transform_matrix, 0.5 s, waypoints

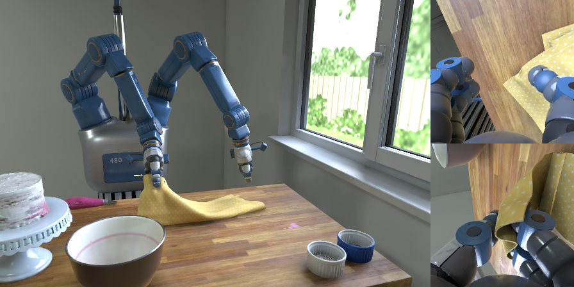R 551 95 134, 79 2 -61, -61 -1 -79, 0, tips 0 -5 117, 17 10 120, -17 9 120. L 438 437 101, -9 25 -96, 95 -26 -15, 55, tips 0 40 116, 15 -38 117, -15 -38 117. Camera 1453 34 469, -94 26 -23, 26 96 1
right matrix: 0.017 -0.615 0.789 0.551 -1.000 -0.008 0.016 0.095 -0.004 -0.789 -0.615 0.134; gripper: 0.000; thumb: 0.000 -0.005 0.117; index: 0.017 0.010 0.120; middle: -0.017 0.009 0.120
left matrix: 0.291 0.953 -0.088 0.438 0.933 -0.262 0.248 0.437 0.213 -0.154 -0.965 0.101; gripper: 0.055; thumb: 0.000 0.040 0.116; index: 0.015 -0.038 0.117; middle: -0.015 -0.038 0.117

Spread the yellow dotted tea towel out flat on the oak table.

right matrix: 0.033 -0.615 0.788 0.551 -0.999 -0.018 0.028 0.095 -0.003 -0.788 -0.615 0.134; thumb: 0.000 0.000 0.113; index: 0.015 0.006 0.118; middle: -0.015 0.005 0.119
left matrix: 0.292 0.952 -0.094 0.438 0.930 -0.259 0.261 0.437 0.224 -0.164 -0.961 0.100; gripper: 0.056; index: 0.015 -0.039 0.118; middle: -0.016 -0.038 0.117
